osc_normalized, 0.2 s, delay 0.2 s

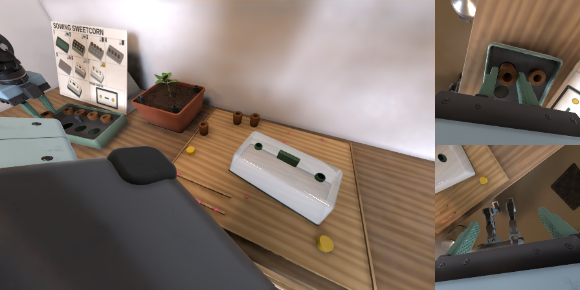R 339 -136 271, 0 0 -100, 0 -100 0, 110. L 82 785 77, -5 9 -99, 86 51 0, 35. Base. Head 46 48. Camera 196 57 403, 47 48 -74, 72 -70 0

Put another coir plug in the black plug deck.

[0.000, 0.000, 0.000, 0.000, 0.000, 0.000, -1.00, 0.001, -0.001, -0.035, 0.000, 0.000, 0.000, 0.45, 0.000, 0.000, 0.000, 0.000, 0.000]
